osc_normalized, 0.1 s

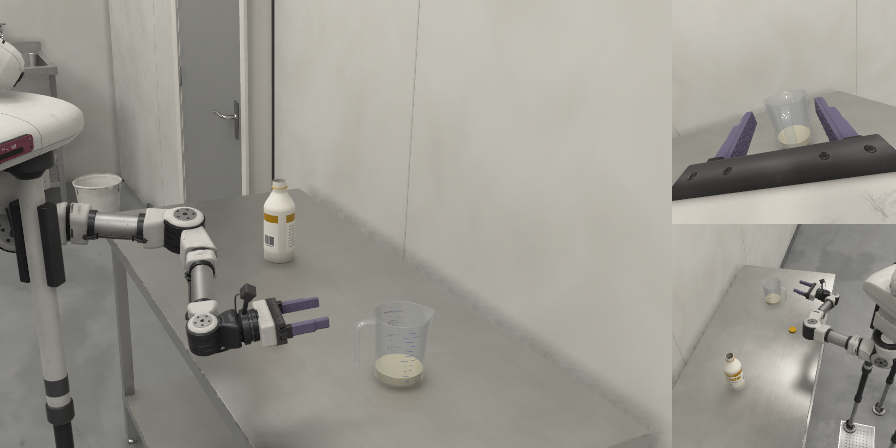R 221 -706 170, 53 -84 11, -85 -53 0, 78. Camera -1137 -1161 899, 89 28 -35, 31 -95 3

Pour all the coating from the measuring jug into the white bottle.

[0.027, -0.036, -0.032, -0.022, -0.013, 0.001, -0.23]
